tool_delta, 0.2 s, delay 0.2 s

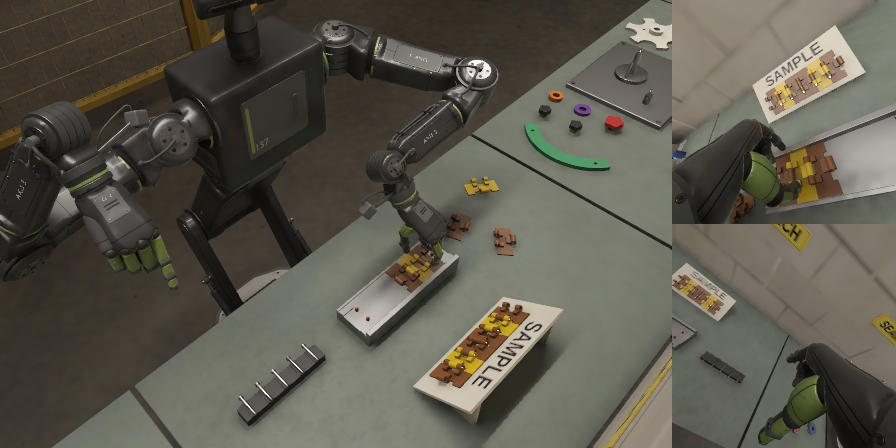R -293 665 518, 0 100 0, 70 0 -72, 72, tips 15 -12 123, 15 106 124, 6 44 75, -10 40 66, -21 39 60. L 157 979 766, 0 100 -1, -83 0 56, 32, tips 15 -14 124, 15 -79 125, 6 -43 74, -10 -40 66, -21 -39 60. Base. Camera 1066, -2 75 66, 100 3 0

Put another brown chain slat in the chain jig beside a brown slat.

R500500500500500500499t500500500i500500500m500500500r500500500l500500500 L443470497499499433502t500501500i500499500m500500500r500500500l500500500 B500500500
